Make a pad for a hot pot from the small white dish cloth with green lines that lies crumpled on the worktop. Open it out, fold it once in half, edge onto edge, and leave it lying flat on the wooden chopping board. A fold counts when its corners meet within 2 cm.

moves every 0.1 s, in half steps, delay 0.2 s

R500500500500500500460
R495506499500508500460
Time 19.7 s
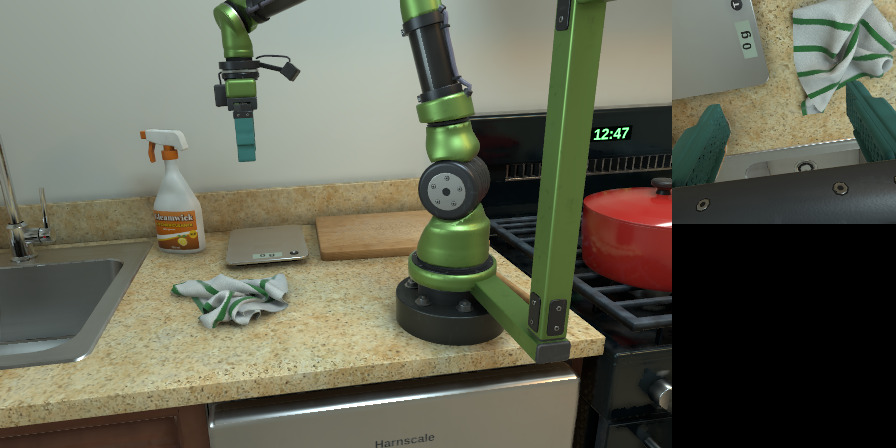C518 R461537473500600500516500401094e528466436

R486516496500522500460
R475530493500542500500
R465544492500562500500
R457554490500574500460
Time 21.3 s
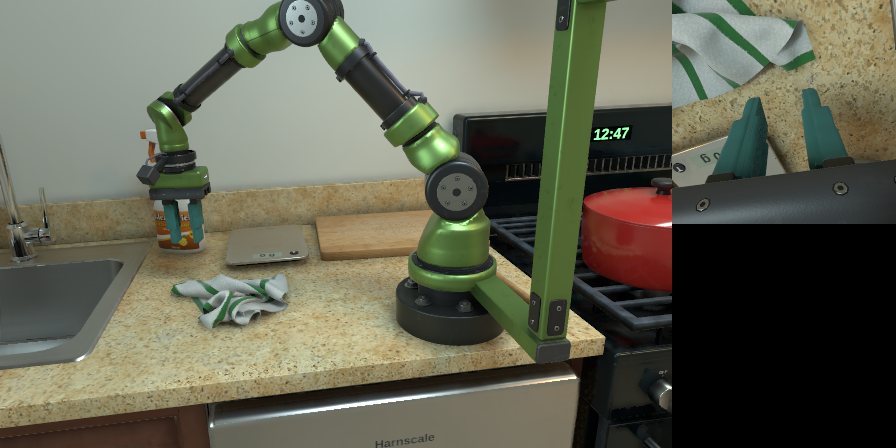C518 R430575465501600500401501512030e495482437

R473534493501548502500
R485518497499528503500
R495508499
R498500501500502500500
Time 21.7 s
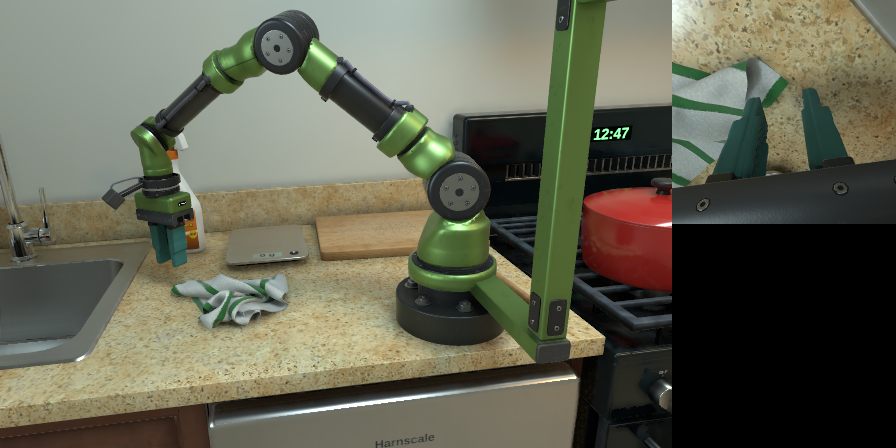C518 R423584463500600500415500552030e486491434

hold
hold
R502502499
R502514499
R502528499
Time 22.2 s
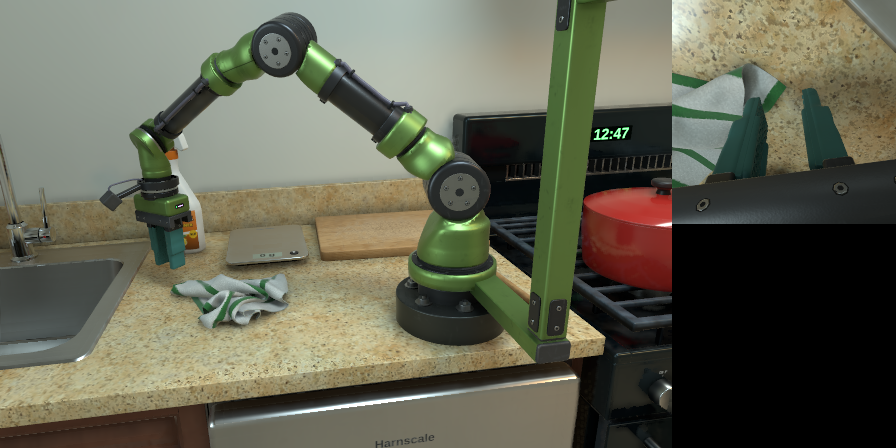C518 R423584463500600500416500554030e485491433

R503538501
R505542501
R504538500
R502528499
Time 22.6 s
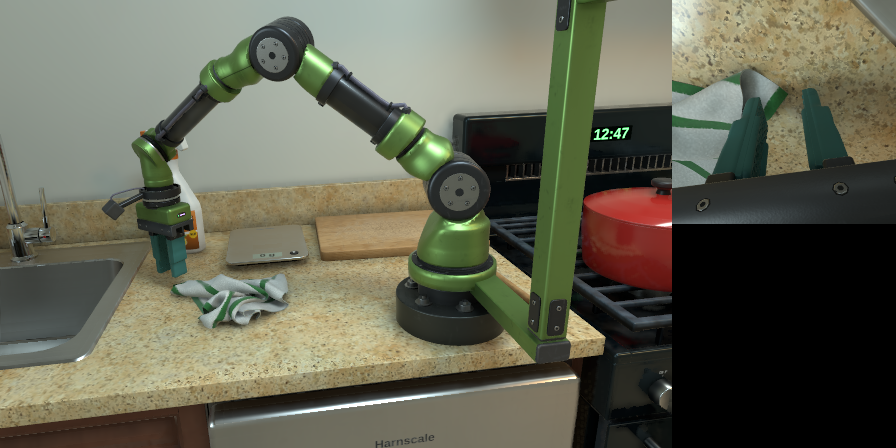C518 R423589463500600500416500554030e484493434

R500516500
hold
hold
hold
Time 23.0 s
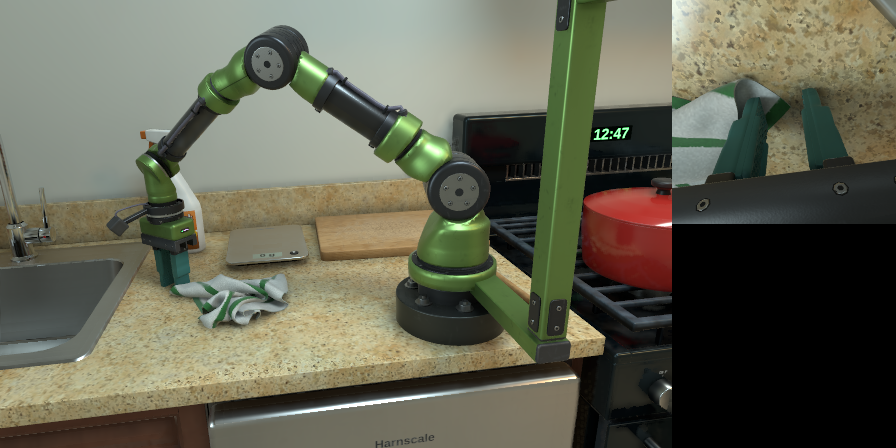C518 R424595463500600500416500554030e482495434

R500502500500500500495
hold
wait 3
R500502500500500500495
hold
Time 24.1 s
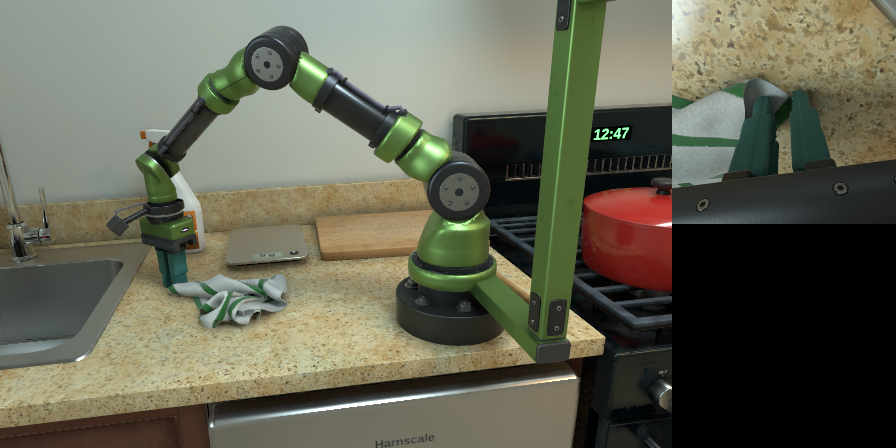C518 R424595463500600500416501554016e482496434

R500502500500500500497
hold
R500502500500500500497
hold
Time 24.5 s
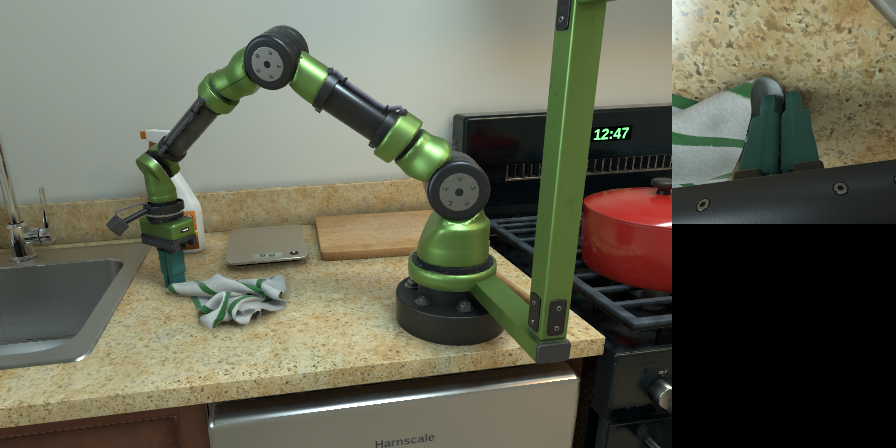C518 R424595463500600500416500554006e482495434

hold
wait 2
R505484497500486500505
R510460494500472500500
R516426488500452500500
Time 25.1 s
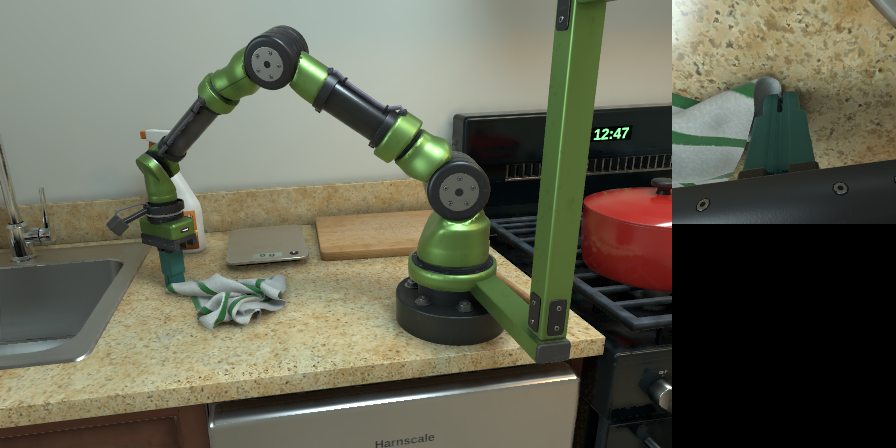C518 R424595463500600500416500554002e482496434

R523402484500436500500
R527388482500426500500
R529386483499424498500
R531386482501422497500
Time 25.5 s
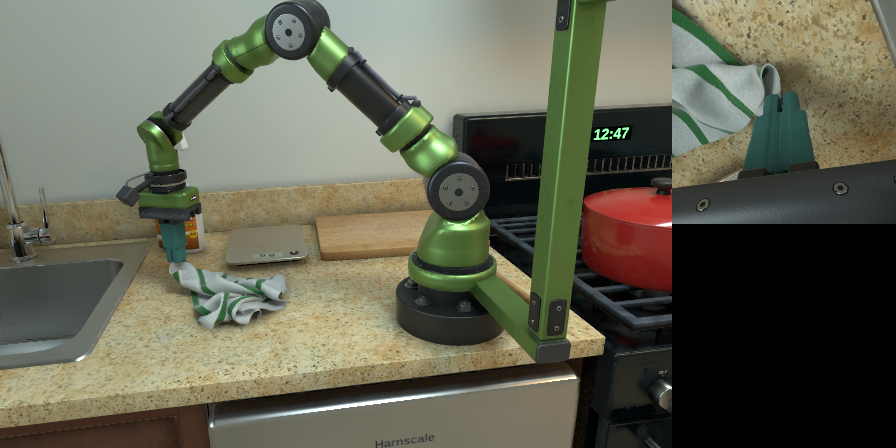C518 R428578460499600500402499517002e490486434

R531384482502422499500
R531384482500422500500
R532386484499426498500
R536386482499444498500
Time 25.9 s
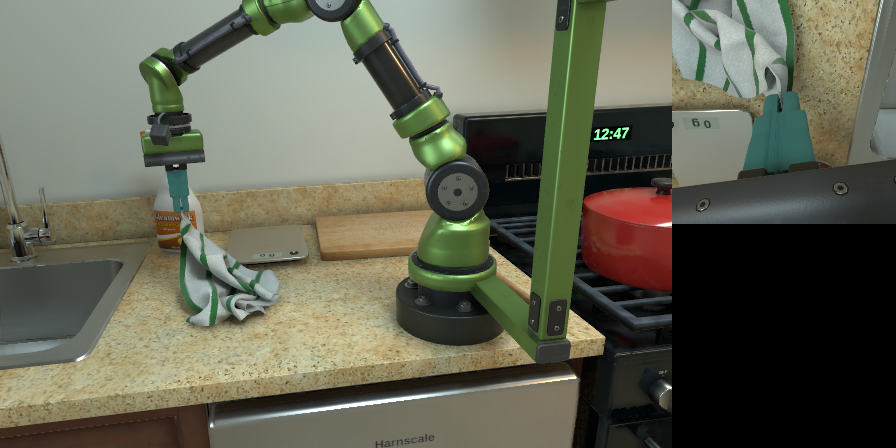C518 R434554457499600501408499461002e504475434

R538386482499464498500
R541386483499476498500
R544388484500482500500
R548390486500484500500
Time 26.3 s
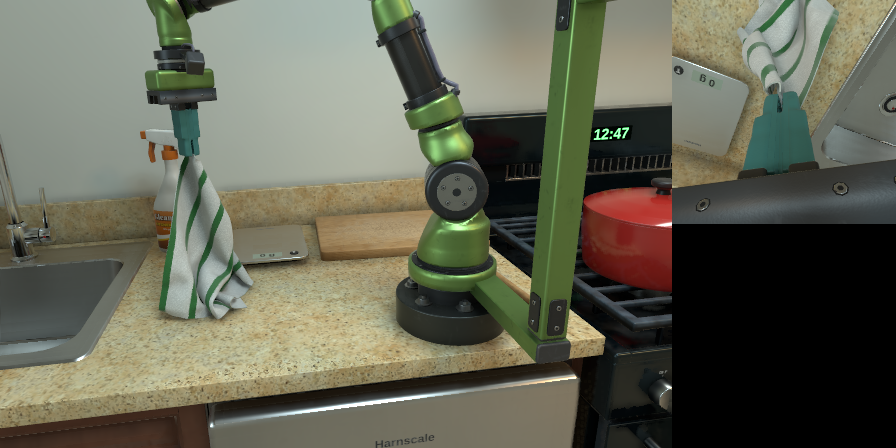C518 R442529453500600500428500430002e516469433

R552394493501484497500
R561406509501484497500
R565424525500486500500
R567444540
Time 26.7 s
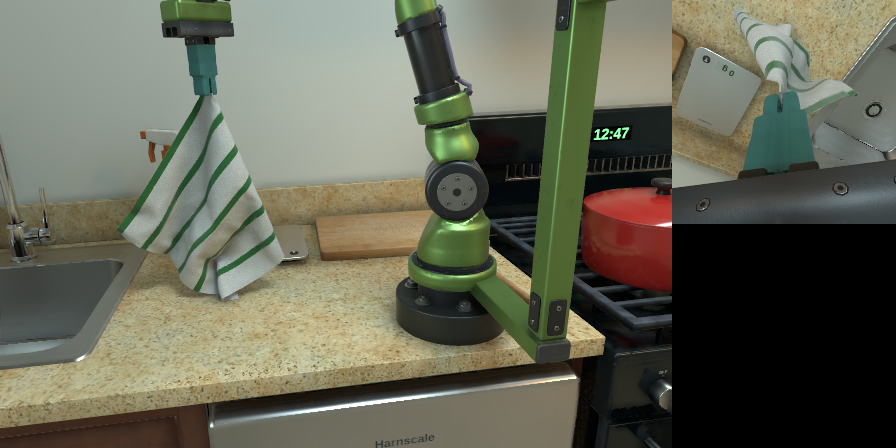C518 R453506451500600500437500422002e525466431

R565464552
R563482561
R562492563
R562498566
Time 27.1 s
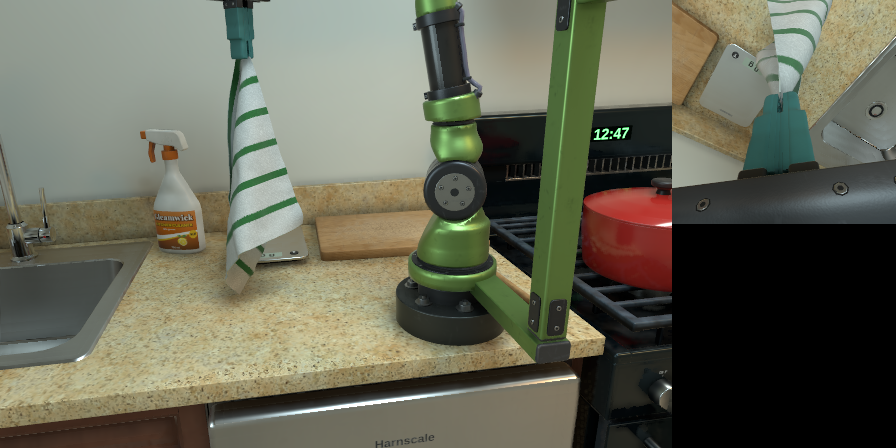C518 R469495462499600500441500419002e535465431

R559500565
R550500554
R537500539
R519500521
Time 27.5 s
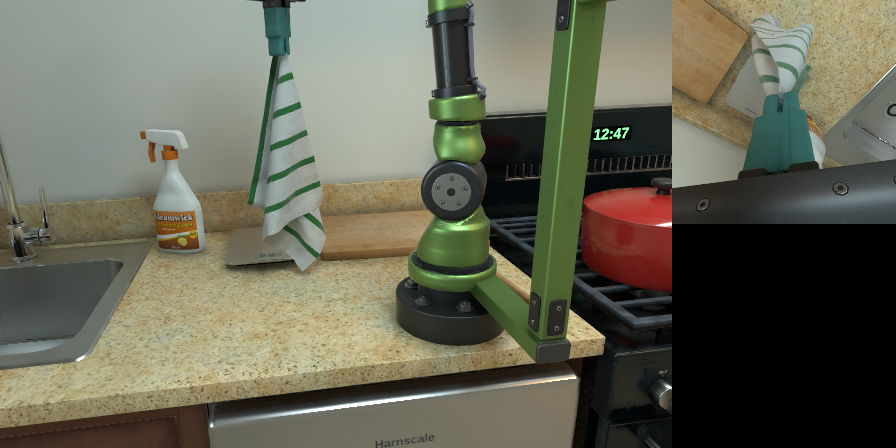C518 R481494475499600500441499419002e540464432

hold
hold
hold
R500500500500498500500
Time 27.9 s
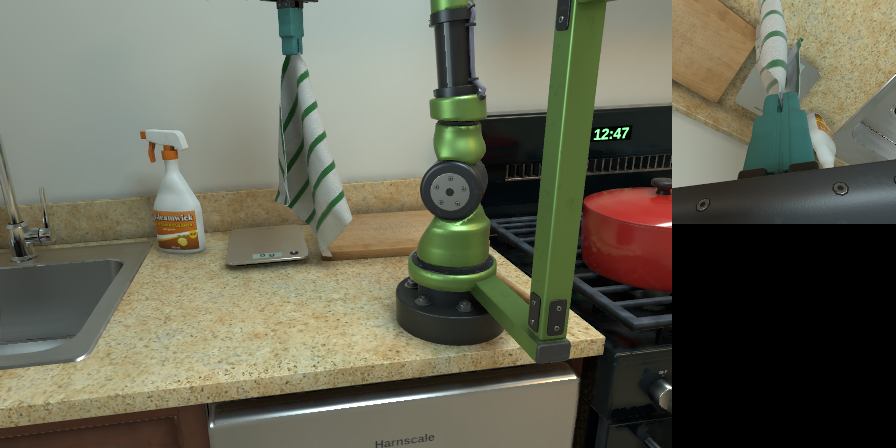C518 R484494478500600500441500419002e540464432

hold
hold
hold
hold
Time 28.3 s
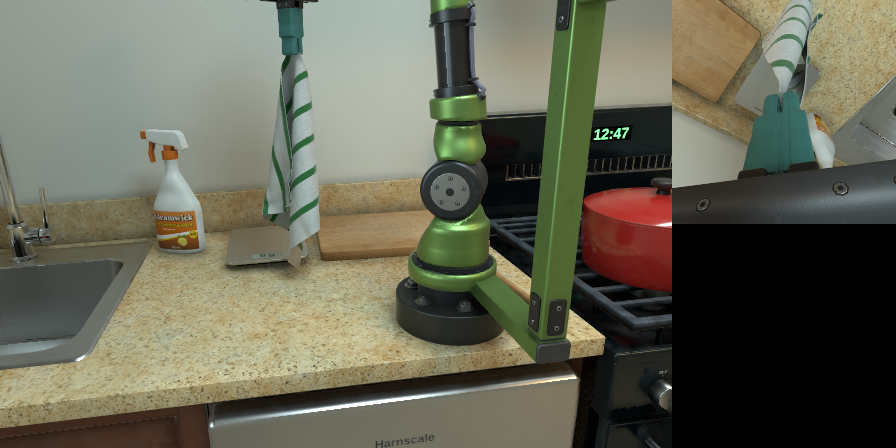C518 R484494478500600500442500419002e540464432

hold
hold
hold
hold
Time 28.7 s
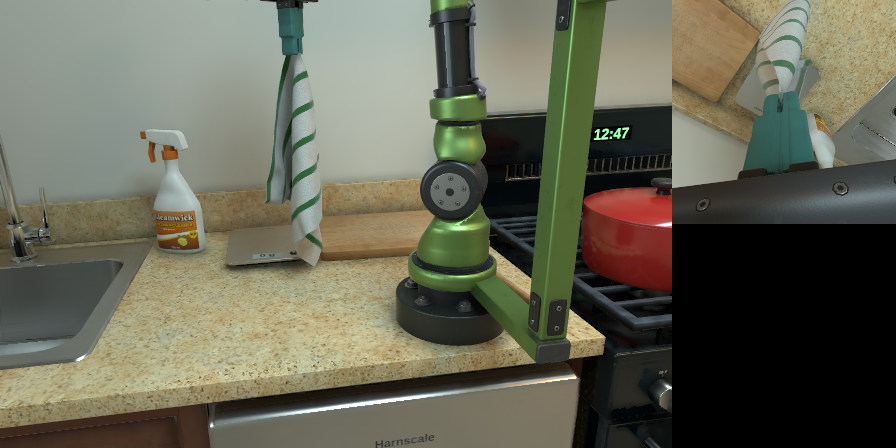C518 R484494478500600500442500419002e540464432

hold
hold
hold
hold
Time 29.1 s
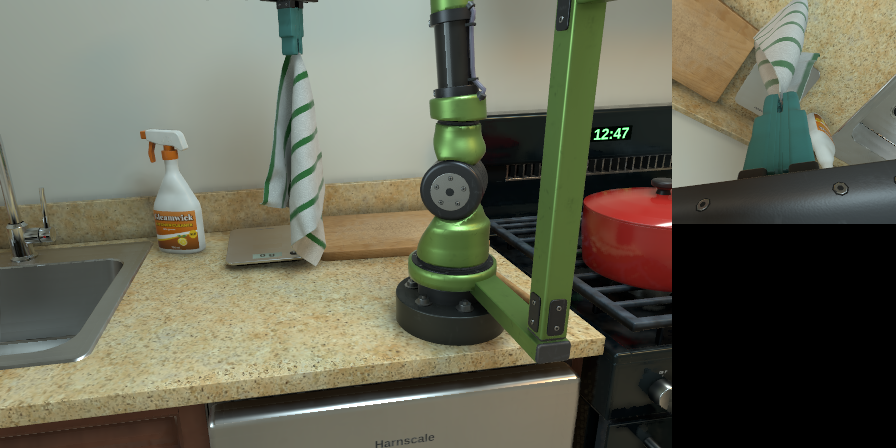C518 R484494478500600500442500419002e540464432

hold
hold
hold
hold
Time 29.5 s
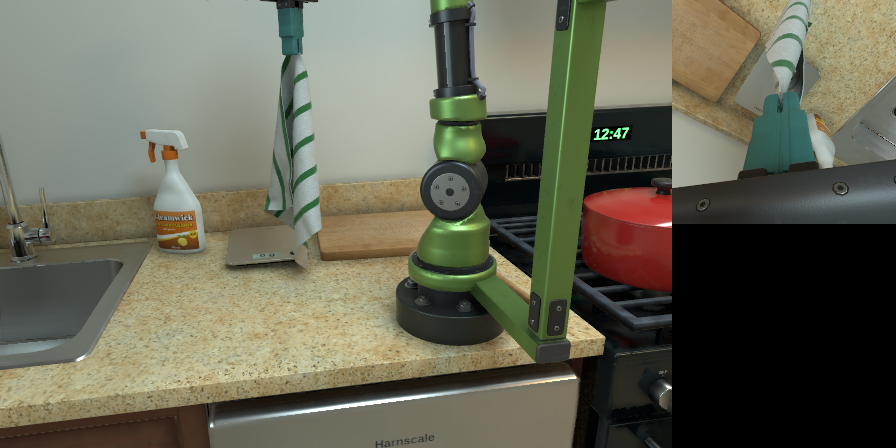C518 R484494478500600500442500419002e540464432

hold
hold
hold
hold
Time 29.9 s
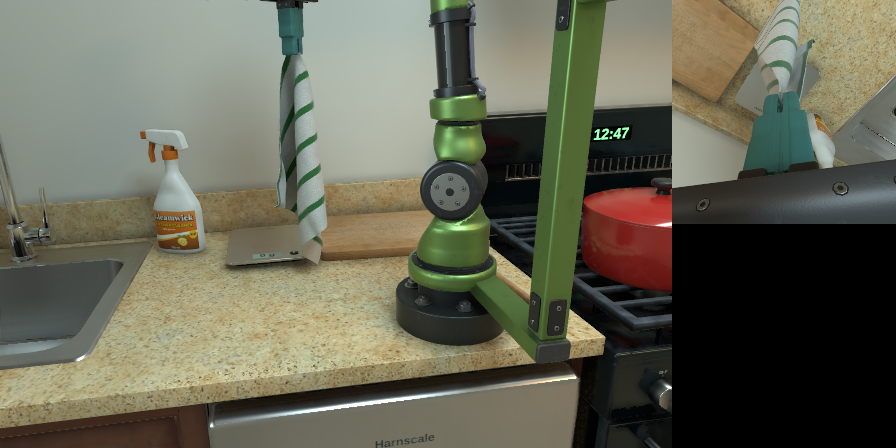C518 R484494478500600500442500419002e540464432

hold
hold
hold
hold
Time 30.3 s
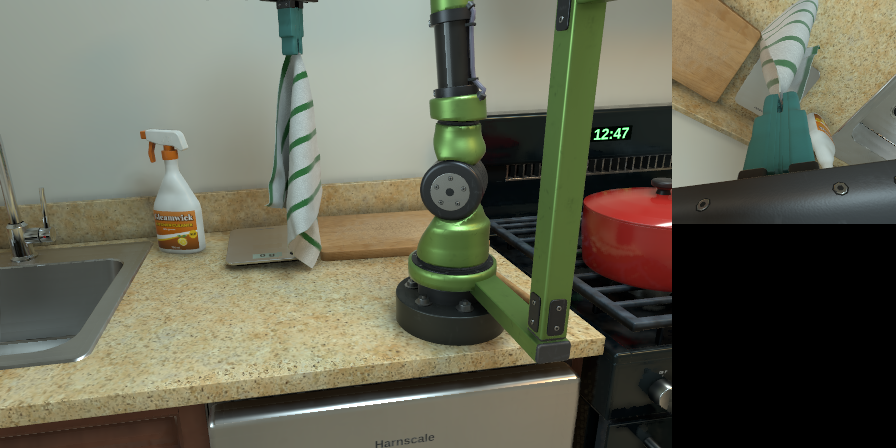C518 R484494478500600500442500419002e540464432

hold
hold
hold
hold
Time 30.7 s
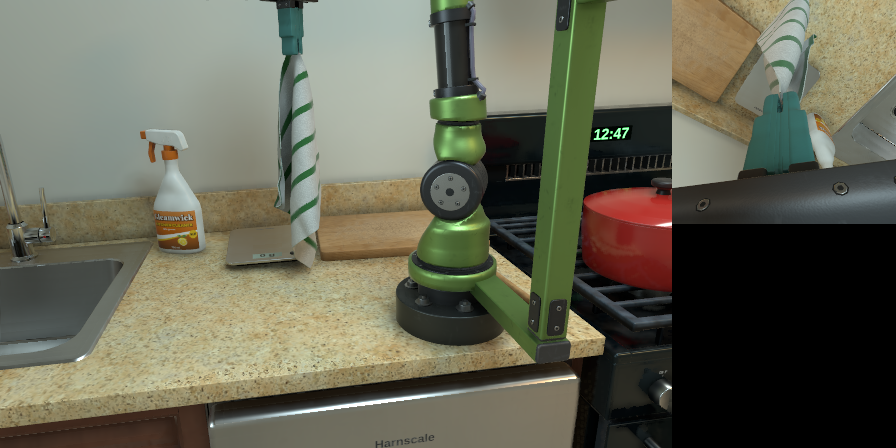C518 R484494478500600500442500419002e540464432

hold
hold
hold
hold
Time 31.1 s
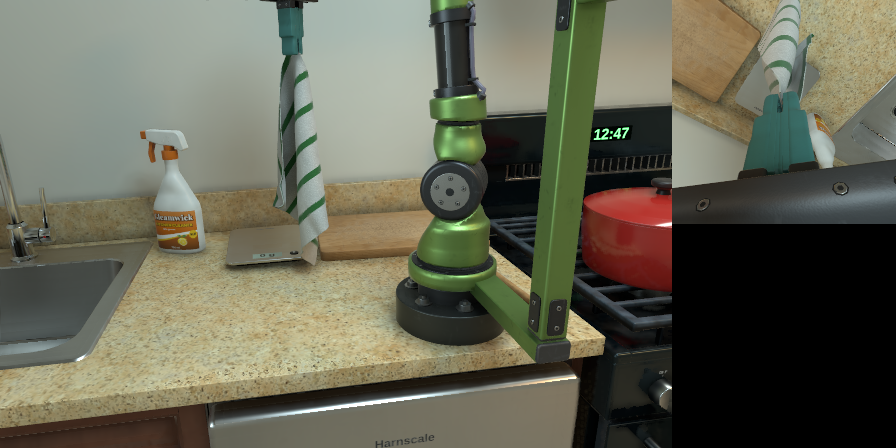C518 R484494478500600500442500419002e540464432

hold
hold
hold
hold
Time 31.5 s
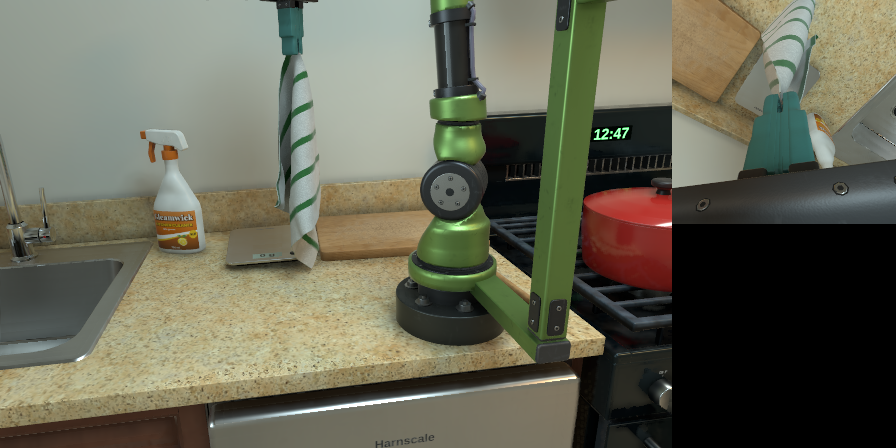C518 R484494478500600500442500419002e540464432

hold
hold
hold
hold
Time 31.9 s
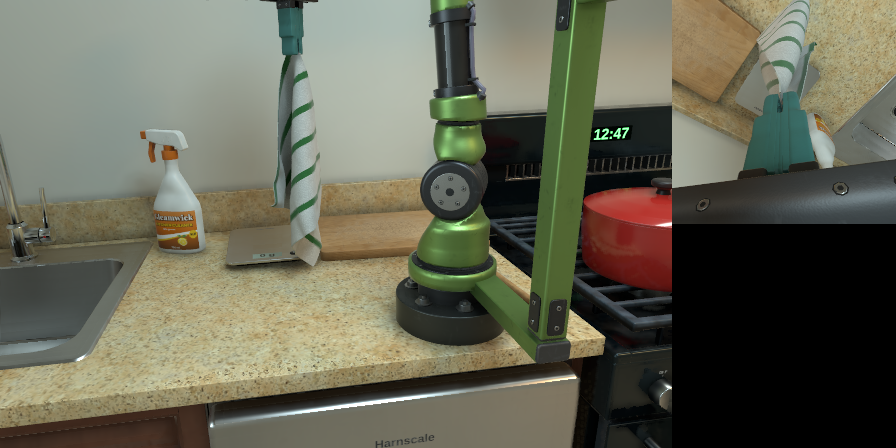C518 R484494478500600500442500419002e540464432

hold
hold
hold
hold
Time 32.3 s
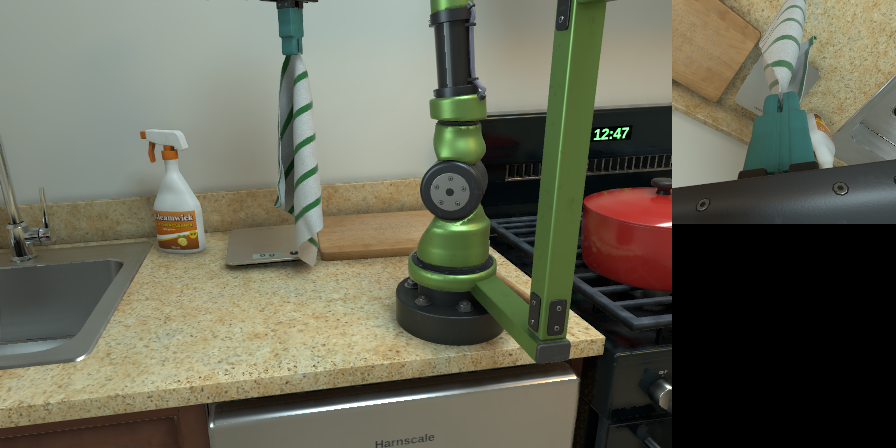C518 R484494478500600500442500419002e540464432

hold
hold
hold
hold
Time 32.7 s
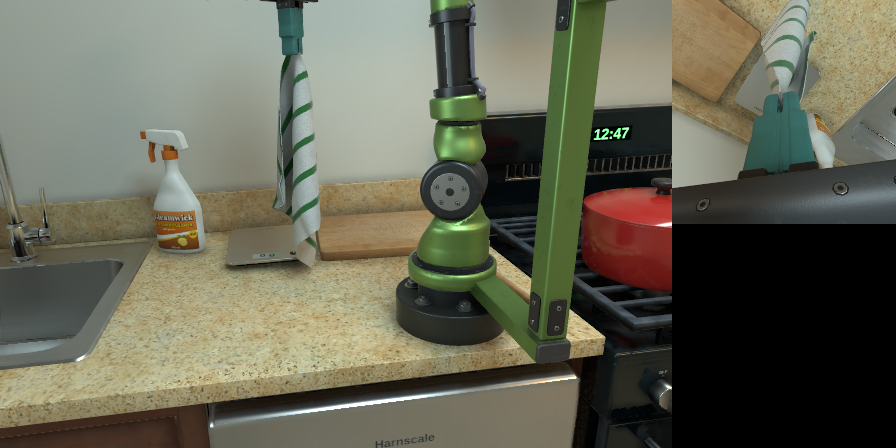C518 R484494478500600500442500419002e540464432

hold
hold
hold
hold
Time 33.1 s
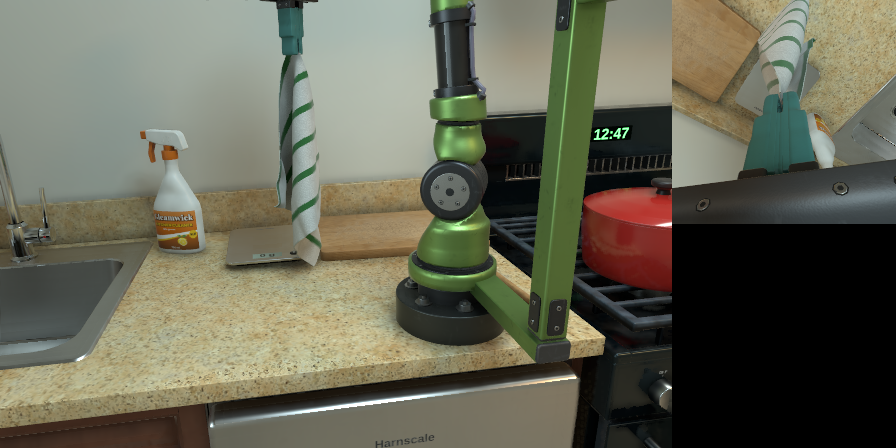C518 R484494478500600500442500419002e540464432

hold
hold
hold
hold
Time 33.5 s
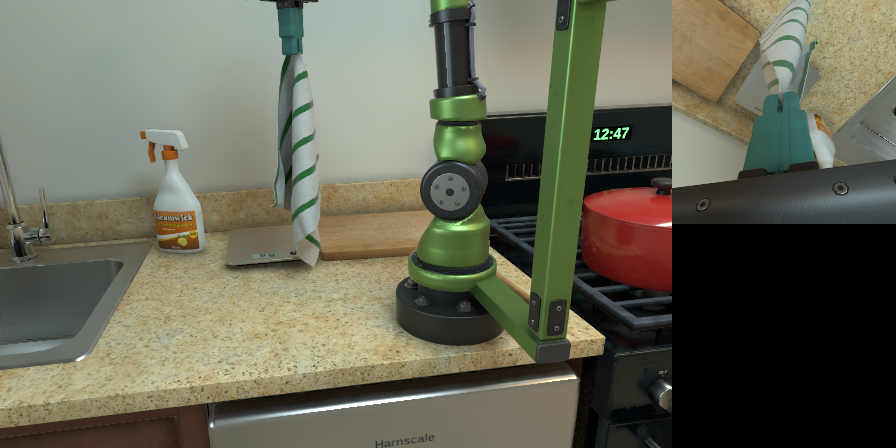C518 R484494478500600500442500419002e540464432

hold
hold
hold
hold
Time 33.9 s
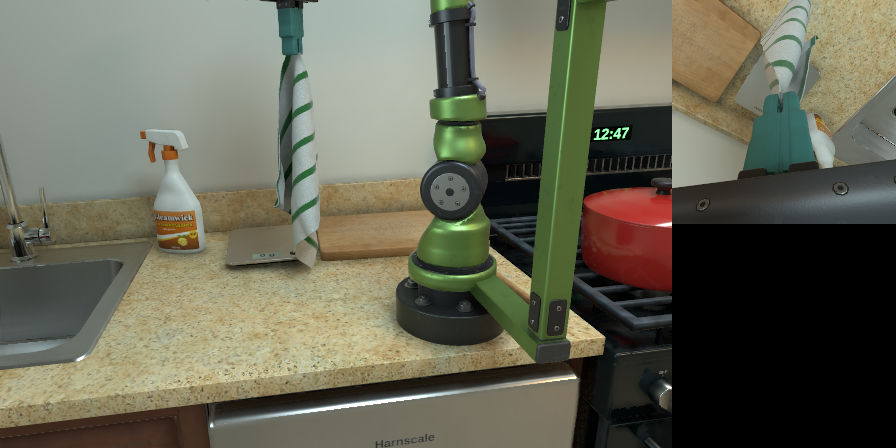C518 R484494478500600500442500419002e540464432

hold
hold
hold
hold
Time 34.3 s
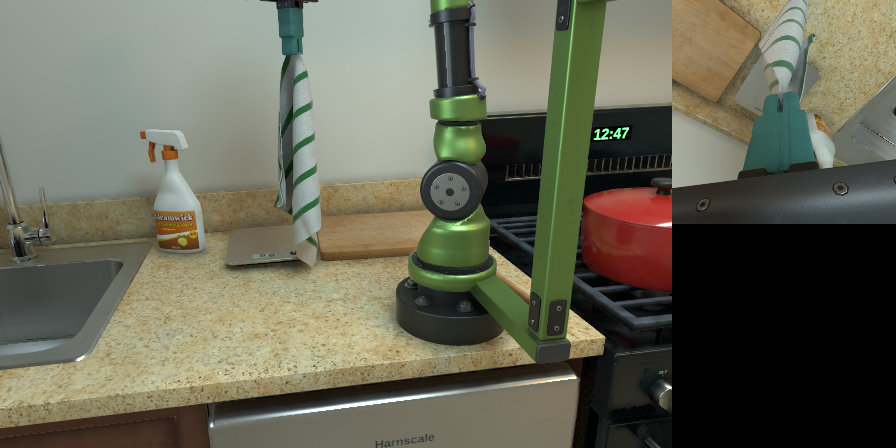C518 R484494478500600500442500419002e540464432

hold
hold
hold
hold
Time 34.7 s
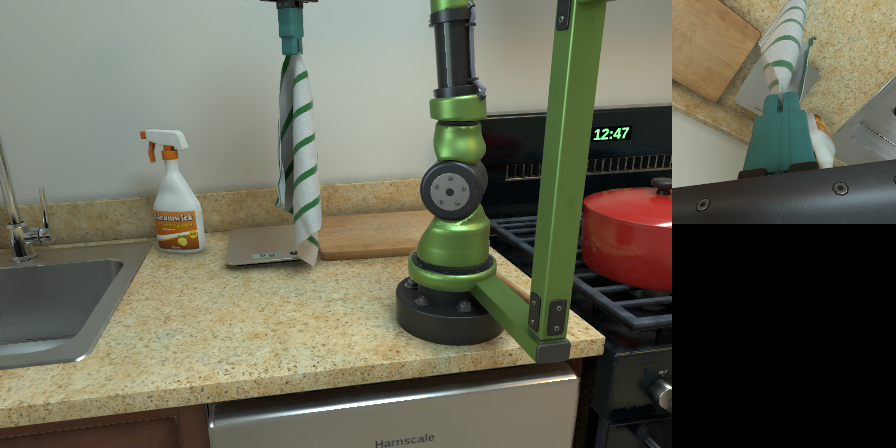C518 R484494478500600500442500419002e540464432

hold
hold
hold
hold
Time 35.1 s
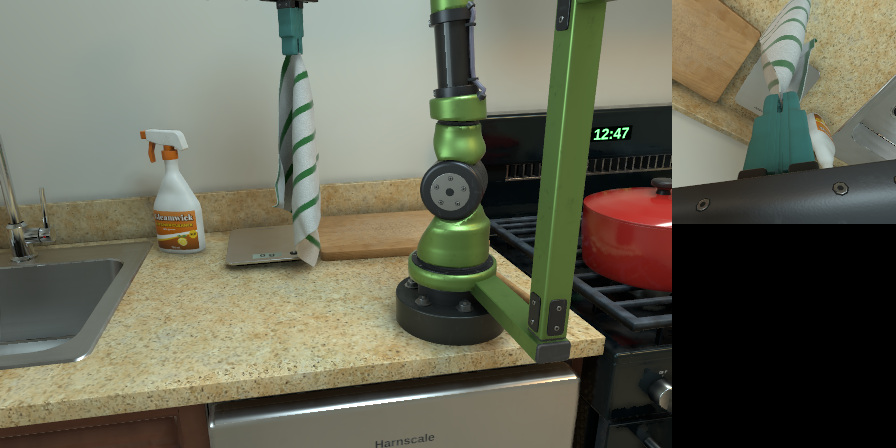C518 R484494478500600500442500419002e540464432

hold
hold
hold
hold
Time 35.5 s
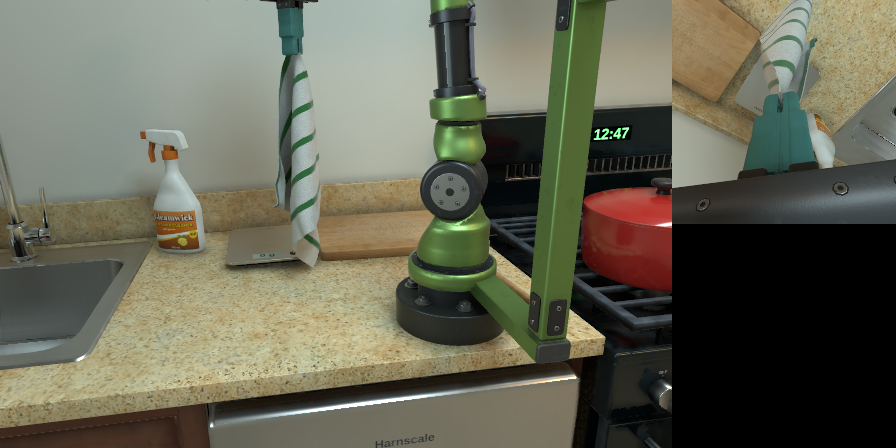C518 R484494478500600500442500419002e540464432

hold
hold
hold
hold
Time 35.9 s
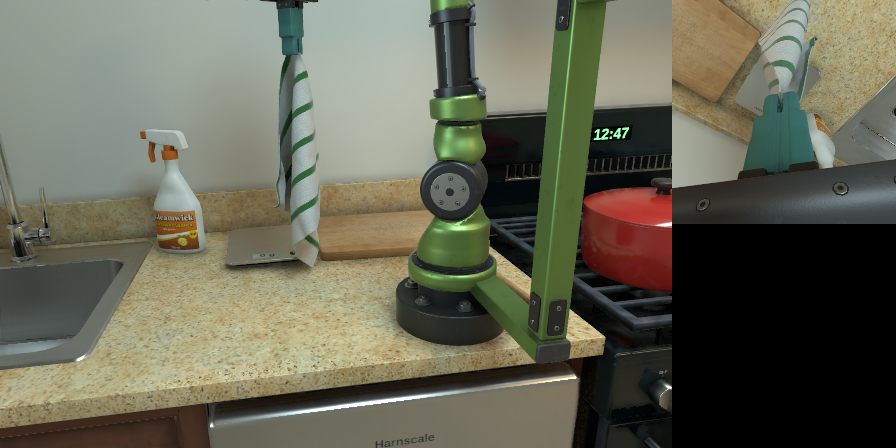C518 R484494478500600500442500419002e540464432

hold
hold
hold
hold
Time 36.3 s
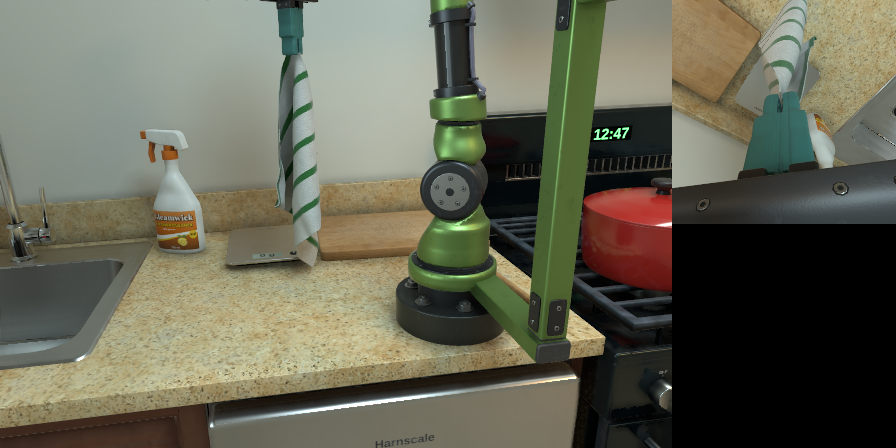C518 R484494478500600500442500419002e540464432

hold
R480508498498518501500
R458514495498536504500
R439522491496552505500
R428524488497564506500
